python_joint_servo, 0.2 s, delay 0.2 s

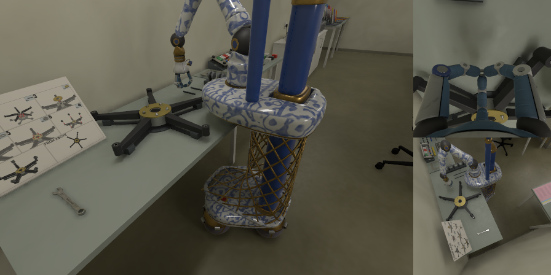R joints 24 36 27 123 -35 29 -123, 441 -7 870, 0 -1 -100, -90 44 -1, 9, tips 0 -13 131, 11 6 132, -10 6 132. Torso joints 576. Base. Camera -352 842 1296, 50 -66 -56, -81 -58 -3
arm.servo_j([0.416, 0.626, 0.475, 2.141, -0.615, 0.507, -2.149])
arm.gripper.move(0.009)
arm.move_thumb(0.000, -0.013, 0.131)
arm.move_index(0.011, 0.006, 0.132)
arm.move_middle(-0.010, 0.006, 0.132)
torso.move(0.576)
base.move(0.000, 0.000, 0.000)

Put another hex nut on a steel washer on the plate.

arm.servo_j([0.299, 0.601, 0.646, 2.215, -0.727, 0.547, -2.352])
arm.gripper.move(0.000)
arm.move_thumb(0.000, -0.010, 0.130)
arm.move_index(0.007, 0.004, 0.129)
arm.move_middle(-0.006, 0.004, 0.129)
